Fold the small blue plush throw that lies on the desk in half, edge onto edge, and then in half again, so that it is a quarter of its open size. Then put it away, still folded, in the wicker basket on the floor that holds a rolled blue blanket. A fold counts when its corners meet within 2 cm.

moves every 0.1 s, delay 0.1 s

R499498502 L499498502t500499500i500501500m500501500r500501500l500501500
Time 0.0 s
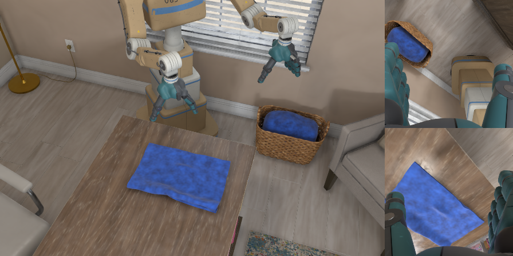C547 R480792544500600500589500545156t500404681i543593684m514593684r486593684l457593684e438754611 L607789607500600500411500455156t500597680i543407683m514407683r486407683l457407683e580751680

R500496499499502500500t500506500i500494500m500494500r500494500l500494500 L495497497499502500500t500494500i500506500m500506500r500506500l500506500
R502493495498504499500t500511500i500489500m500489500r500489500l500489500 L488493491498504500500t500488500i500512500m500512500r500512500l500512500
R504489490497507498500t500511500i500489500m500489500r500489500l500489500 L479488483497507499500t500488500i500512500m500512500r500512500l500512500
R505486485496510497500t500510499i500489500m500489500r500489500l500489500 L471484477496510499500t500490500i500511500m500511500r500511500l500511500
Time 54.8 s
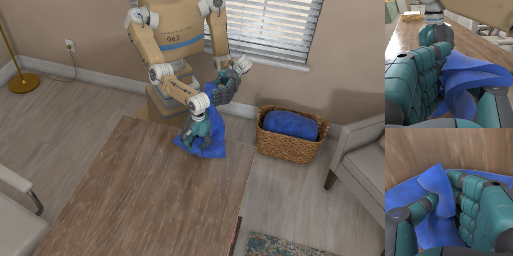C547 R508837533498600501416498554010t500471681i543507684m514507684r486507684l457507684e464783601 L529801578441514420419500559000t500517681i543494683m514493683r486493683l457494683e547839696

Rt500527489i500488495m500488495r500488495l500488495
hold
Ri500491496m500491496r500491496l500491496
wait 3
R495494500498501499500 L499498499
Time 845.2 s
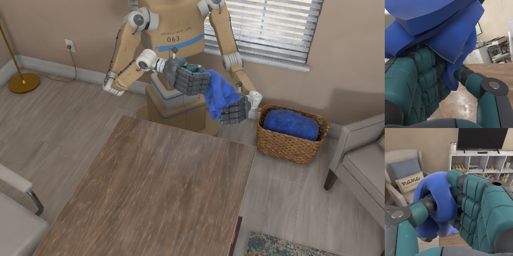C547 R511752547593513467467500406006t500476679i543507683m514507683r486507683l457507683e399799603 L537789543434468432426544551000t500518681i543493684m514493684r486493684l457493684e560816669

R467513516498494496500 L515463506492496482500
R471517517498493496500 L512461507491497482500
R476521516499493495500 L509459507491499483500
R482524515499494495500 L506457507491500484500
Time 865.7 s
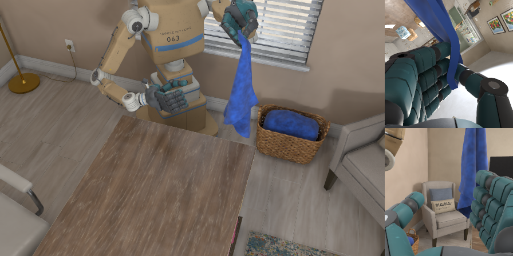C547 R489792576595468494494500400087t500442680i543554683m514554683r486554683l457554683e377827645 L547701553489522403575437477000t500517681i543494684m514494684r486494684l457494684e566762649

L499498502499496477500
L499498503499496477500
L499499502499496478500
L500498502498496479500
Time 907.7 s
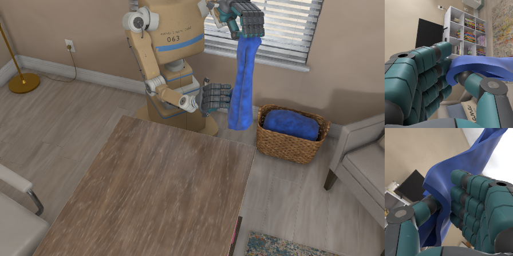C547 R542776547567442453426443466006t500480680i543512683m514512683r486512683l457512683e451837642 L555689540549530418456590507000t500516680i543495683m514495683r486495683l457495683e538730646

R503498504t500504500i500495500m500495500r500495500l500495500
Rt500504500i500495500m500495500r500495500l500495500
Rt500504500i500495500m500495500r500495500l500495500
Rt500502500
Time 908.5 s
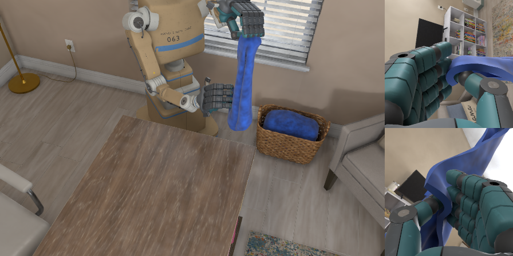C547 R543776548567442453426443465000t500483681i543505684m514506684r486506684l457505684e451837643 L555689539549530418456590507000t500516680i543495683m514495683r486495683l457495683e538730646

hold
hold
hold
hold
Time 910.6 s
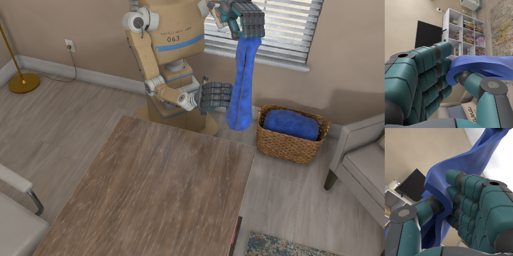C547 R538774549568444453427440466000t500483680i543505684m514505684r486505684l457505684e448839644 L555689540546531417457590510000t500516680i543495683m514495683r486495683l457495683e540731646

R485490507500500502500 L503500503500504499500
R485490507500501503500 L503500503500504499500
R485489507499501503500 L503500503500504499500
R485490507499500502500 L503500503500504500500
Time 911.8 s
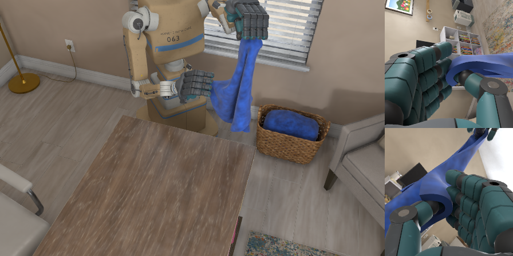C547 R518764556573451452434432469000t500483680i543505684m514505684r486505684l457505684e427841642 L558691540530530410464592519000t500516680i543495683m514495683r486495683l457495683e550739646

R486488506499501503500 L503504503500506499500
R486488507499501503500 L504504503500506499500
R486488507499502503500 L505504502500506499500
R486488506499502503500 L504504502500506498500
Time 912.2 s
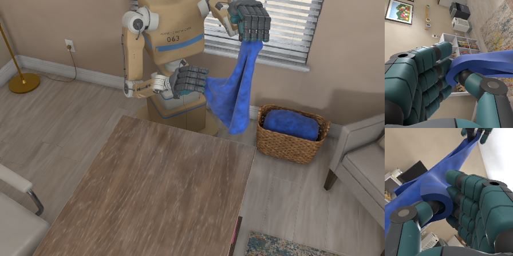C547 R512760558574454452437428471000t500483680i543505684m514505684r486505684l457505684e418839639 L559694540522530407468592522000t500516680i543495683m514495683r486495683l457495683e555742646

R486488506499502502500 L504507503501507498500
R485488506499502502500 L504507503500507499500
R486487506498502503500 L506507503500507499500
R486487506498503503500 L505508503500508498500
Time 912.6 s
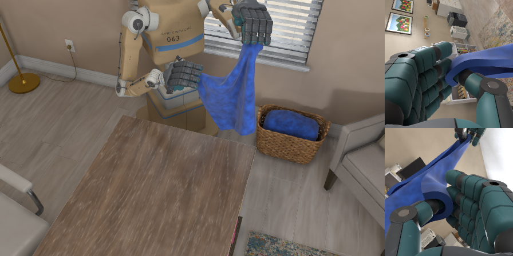C547 R505756560575457451439425474000t500483680i543505684m514505684r486505684l457505684e408836635 L561698540514530406473593525000t500516680i543495683m514495683r486495683l457495683e560747647

R486488506498503503500 L505508503500508498500
R487488507499502503500 L505508503500507498500
R487487506499502503500 L505508503500507498500
R488487505498503502500 L505509503499508499500
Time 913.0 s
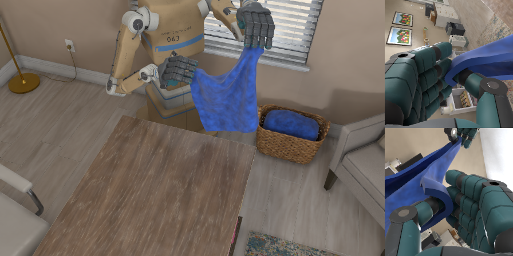C547 R500751562576460449443421477000t500483680i543505684m514505684r486505684l457505684e396829631 L562702541504530405479594528000t500516680i543495683m514495683r486495683l457495683e565751649

R489487506498503502500 L505509503499508499500
R489488506498503503500 L505509503500507499500
R489487505497503503500 L505508503500507498500
R489487505497502503500 L504509503499508498500
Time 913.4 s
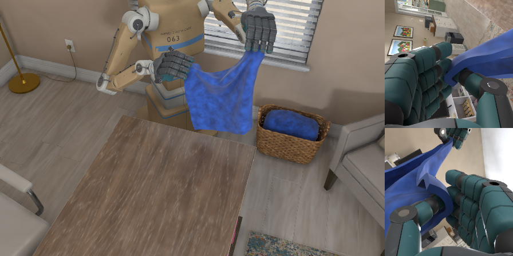C547 R495747563576462447446418481000t500484680i543505684m514505684r486505684l457505684e386821628 L564706541494529404485594530000t500516680i543495683m514495683r486495683l457495683e571755651

R490487505498502503500 L505510503499508499500
R491487505498503502500 L505510503499507499500
R492487505498503502500 L504510503499507498500
R493487505497503503500 L505510503499508498500
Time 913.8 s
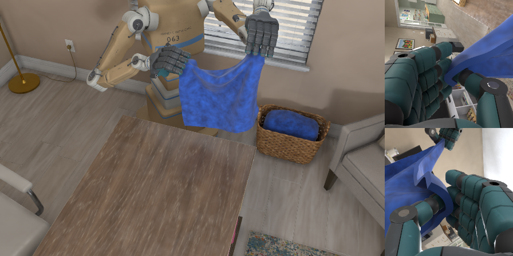C547 R491743565576464446449415485000t500484680i543505684m514505684r486505684l457505684e377811625 L565712542484528405490595530000t500516680i543495683m514495683r486495683l457495683e575759653

R493487505497503503500 L505510503499508499500
R493487505497502502500 L504511504499507499500
R493487504497502502500 L504510504498507499500
R493487504497503503500 L504509504498508499500
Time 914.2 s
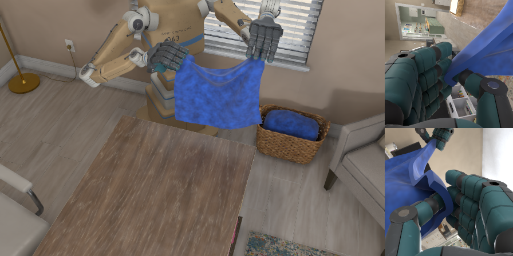C547 R489738566576465445452413490000t500484680i543505684m514505684r486505684l457505684e370801622 L567717542474526407496596528000t500516680i543495683m514495683r486495683l457495683e580763656

R493487505498503503500 L504511503499508499500
R494487505498503503500 L504510503499507499500
R493487504497503503500 L505511503499507498500
R493487504497502503500 L504510503498508498500
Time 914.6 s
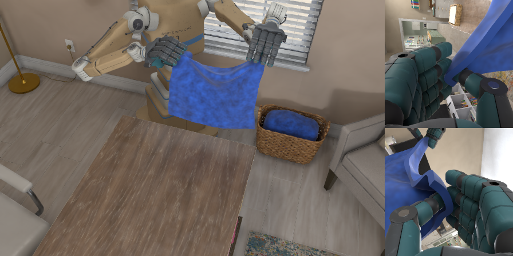C547 R487733567575467443457410495000t500484680i543505684m514505684r486505684l457505684e364788621 L569722543464526410501596527000t500516680i543495683m514495683r486495683l457495683e583765658

R493487505497502503500 L504510504498507499500
R494488505498502502500 L504509504499506499500
R495492504499502501500 L503505503
L501500502500502500500
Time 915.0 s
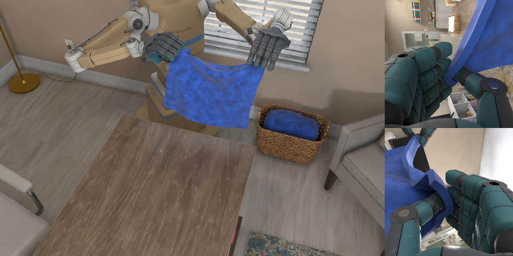C547 R486729568575468441460408498000t500484680i543505684m514505684r486505684l457505684e360777622 L570726543456524413505597525000t500516680i543495683m514495683r486495683l457495683e585766660

R497498502499500500500
hold
hold
hold
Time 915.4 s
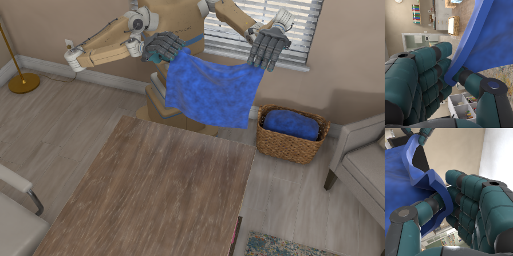C547 R485730568575468442460408499000t500484680i543505684m514505684r486505684l457505684e360777622 L570726543456525414505597525000t500516680i543495683m514495683r486495683l457495683e585766660

hold
R497498503
R496498503
hold
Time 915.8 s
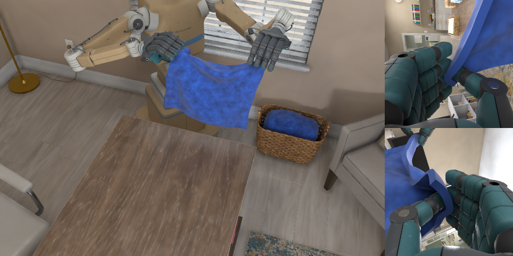C547 R485730568575468442460408499000t500484680i543505684m514505684r486505684l457505684e359776622 L570726543456525414505597525000t500516680i543495683m514495683r486495683l457495683e585766660

hold
hold
hold
hold
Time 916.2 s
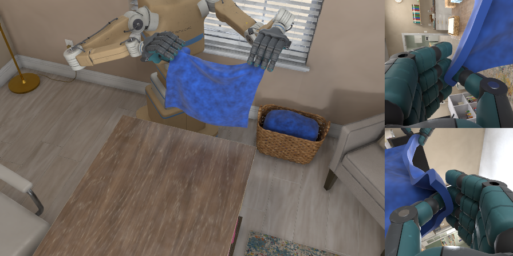C547 R485730568575468442460408499000t500484680i543505684m514505684r486505684l457505684e359776622 L570726543456525414505597525000t500516680i543495683m514495683r486495683l457495683e585766660

hold
hold
hold
hold
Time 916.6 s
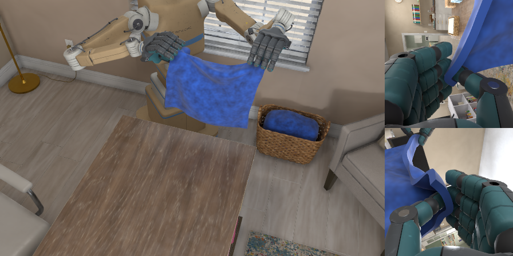C547 R485730568575468442460408499000t500484680i543505684m514505684r486505684l457505684e359776622 L570726543456525414505597525000t500516680i543495683m514495683r486495683l457495683e585766660

hold
hold
hold
hold
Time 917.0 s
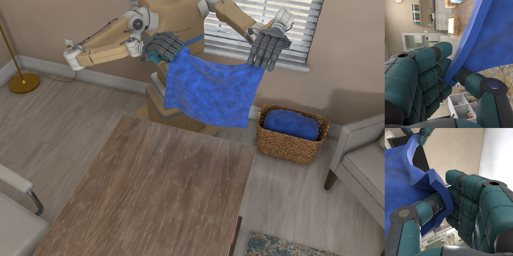C547 R485730568575468442460408499000t500484680i543505684m514505684r486505684l457505684e359775622 L570726543456525414505597525000t500516680i543495683m514495683r486495683l457495683e585766660

hold
hold
hold
hold
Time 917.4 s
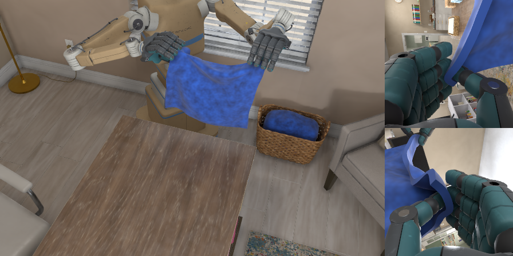C547 R485730568575468442460408499000t500484680i543505684m514505684r486505684l457505684e359775622 L570726543456525414505597525000t500516680i543495683m514495683r486495683l457495683e584766660

hold
hold
R497504502500501502500 L501503501499500500500
R496510501500502504500 L501507499498500500500
R495513500499503504500 L501510498498501500500
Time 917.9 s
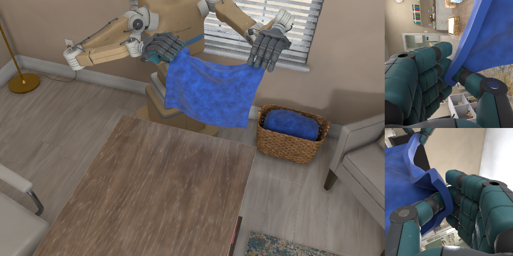C547 R485732568575470440462407499000t500484680i543505684m514505684r486505684l457505684e358775623 L570728542456524414505597524000t500516680i543495683m514495683r486495683l457495683e584767660

R495513500499503504500 L501508498
R496513501499503504500 L502509499499501500500
R496512501499503505500 L502509499498501500500
R495512501500503505500 L502510499
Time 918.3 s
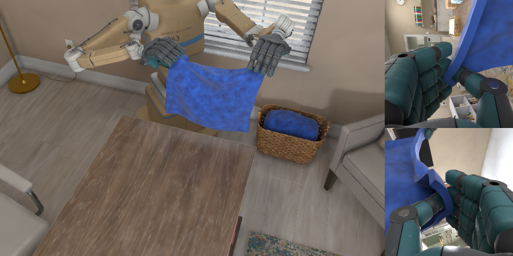C547 R484739567573474437468405503000t500484680i543505684m514505684r486505684l457505684e358780625 L570733541454522414506597522000t500516680i543495683m514495683r486495683l457495683e584770660

R495513501500503504500 L501509499498500500500
R496513500499502504500 L501509499498501500500
R496512500499502504500 L501509498
R496512500500503505500 L501508498498501500500
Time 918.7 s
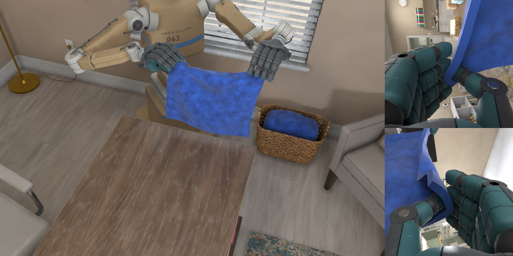C547 R483745566573477435474404505000t500484680i543505684m514505684r486505684l457505683e358784627 L571737539453520414506598520000t500516680i543495683m514495683r486495683l457495683e584773661

R496513501500503505500 L501509498
R496512501499503504500 L502509499498500500500
R496511500499502504500 L501508499
R497506501 L501505500
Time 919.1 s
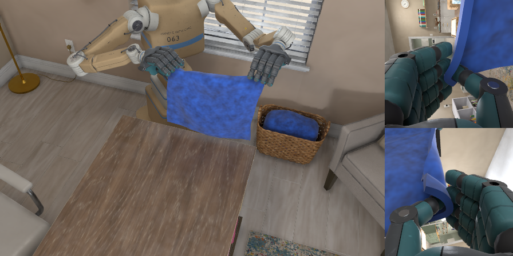C547 R482752565571481432480402506000t500484680i543505684m514505684r486505684l457505683e359790628 L571742537453518414506598517000t500516680i543495683m514495683r486495683l457495683e583777661

R498500502500501501500
L501498503500501500500
hold
hold
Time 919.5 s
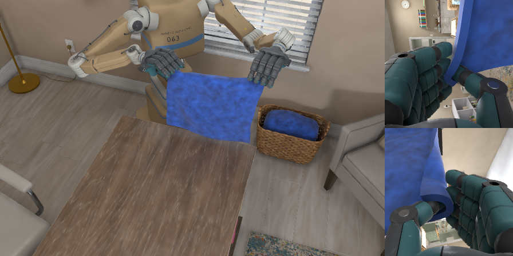C547 R482752565571482432481402506000t500484680i543505684m514505684r486505684l457505683e359791628 L571743537452518414506598517000t500516680i543495683m514495683r486495683l457495683e583776661

hold
hold
hold
R498498502 L500498502
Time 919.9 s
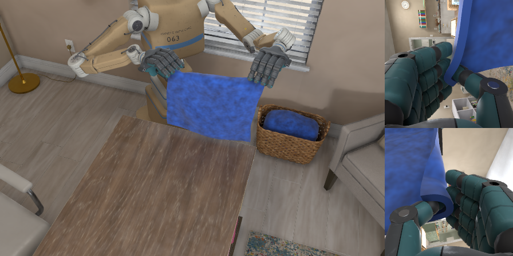C547 R482752565571482432481402506000t500484680i543505684m514505684r486505684l457505683e359791628 L571743537452518414506598517000t500516680i543495683m514495683r486495683l457495683e583776661

hold
hold
hold
hold
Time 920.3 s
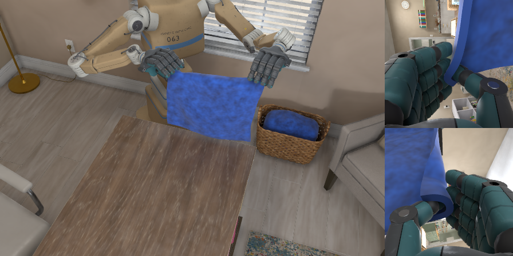C547 R482752565571482432481402506000t500484680i543505684m514505684r486505684l457505683e359791628 L571743537452518414506598517000t500516680i543495683m514495683r486495683l457495683e583776661

hold
hold
hold
hold
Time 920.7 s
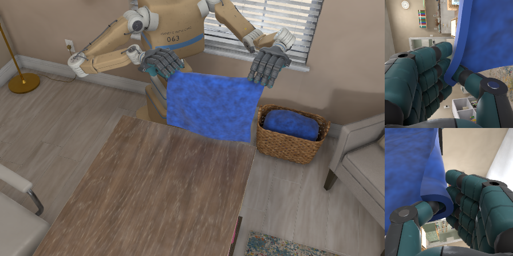C547 R482752565571482432481402506000t500484680i543505684m514505684r486505684l457505683e359791628 L571743537452518414506598517000t500516680i543495683m514495683r486495683l457495683e583776661

R497505498500499500500 L499505499499499500500
R496512493500498500500 L498513494499498500500
R494514489 L496517490500496500500
R494512487501499501500 L495514488500495500500
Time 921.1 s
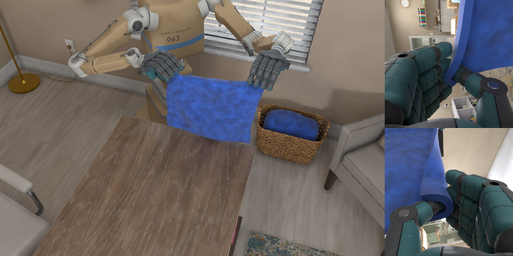C547 R481757562572482433481402506000t500484680i543505684m514505684r486505684l457505683e359794631 L570748534455518413505598517000t500516680i543495683m514495683r486495683l457495683e581779660

R494511486501500502500 L495512487499495500500
R493510486501501502500 L495511487499495500500
R493510486502501501500 L495512487499494499500
R493510486502501501500 L494511487498494499500
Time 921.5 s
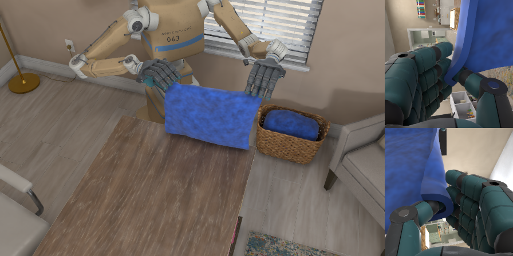C547 R479763555572485432483402504000t500484680i543505684m514505684r486505684l457505683e359797632 L568754527462517409505599517000t500516680i543495683m514495683r486495683l457495683e576783658

R494510486502501502500 L495511486498495500500
R494510486502501502500 L495512486499495500500
R494510486502501501500 L495512487499495500500
R493510486502502501500 L495511487499495500500
